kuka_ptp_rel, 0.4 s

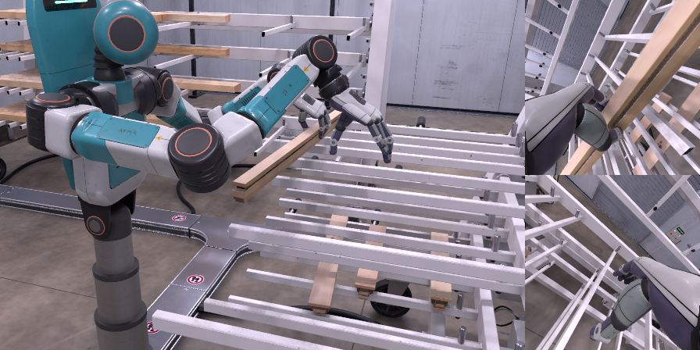R joints 85 11 -56 80 43 -100 52, 625 15 665, 0 0 -100, 100 0 0, 93, tips 15 -10 122, 21 103 119, 4 105 123, -13 105 119, -28 101 98. L joints -1 52 37 111 51 -87 -20, 413 557 534, 7 31 -95, -99 13 -3, 25, tips 14 -29 122, 22 -68 122, 4 -68 123, -12 -68 120, -27 -72 108. Torso joints 480. Camera 745 -1036 1008, -28 89 -36, 95 31 1

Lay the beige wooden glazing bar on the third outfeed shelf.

L: PTP_REL {A1 -0.46, A2 -2.22, A3 -3.09, A4 -2.06, A5 -2.63, A6 4.35, A7 -1.02}
L: GRIP(9.5)
